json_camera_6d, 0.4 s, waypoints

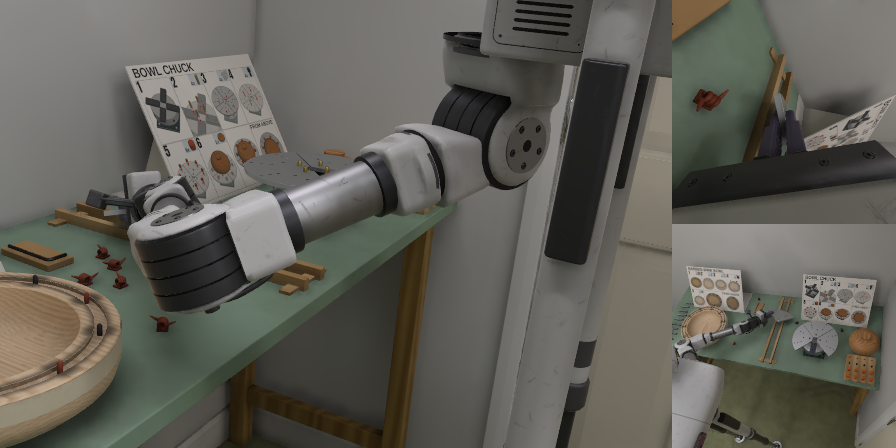R -349 -21 1240, -54 3 84, -11 -99 -3, 8. Base. Camera 468, 8 -94 -32
{"arm": {"position": [-0.349, -0.021, 1.240], "rotation": [-0.837, 0.108, -0.536, -0.109, -0.994, -0.030], "gripper": 0.008}, "base": [0.000, 0.000, 0.000]}

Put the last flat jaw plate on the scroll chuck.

{"arm": {"position": [-0.217, 0.005, 1.191], "rotation": [-0.987, -0.024, -0.159, 0.023, -1.000, 0.008], "gripper": 0.000}, "base": [0.000, 0.000, 0.000]}
